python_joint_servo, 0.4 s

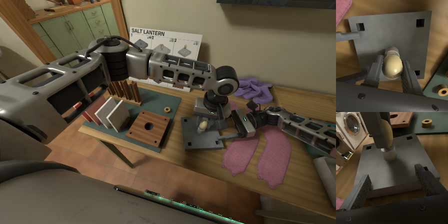R joints 56 49 -84 78 -35 68 -107, 402 -131 44, -27 88 -39, 96 29 0, 80. L joints 85 3 -97 89 85 -83 -93, 382 -63 84, -1 0 -100, 0 100 0, 32. Torso joints 467. Base. Head 14 52. Camera 112 18 473, 60 15 -79, 24 -97 0
right.servo_j([0.982, 0.860, -1.463, 1.365, -0.613, 1.192, -1.868])
right.gripper.move(0.080)
left.servo_j([1.481, 0.058, -1.695, 1.558, 1.488, -1.444, -1.629])
left.gripper.move(0.032)
torso.move(0.467)
base.move(0.000, 0.000, 0.000)
head.move(0.245, 0.906)

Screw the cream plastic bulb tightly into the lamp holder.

right.servo_j([0.991, 0.870, -1.465, 1.383, -0.622, 1.186, -1.853])
left.servo_j([1.521, 0.055, -1.720, 1.563, 1.525, -1.421, -2.069])
left.gripper.move(0.029)
torso.move(0.459)
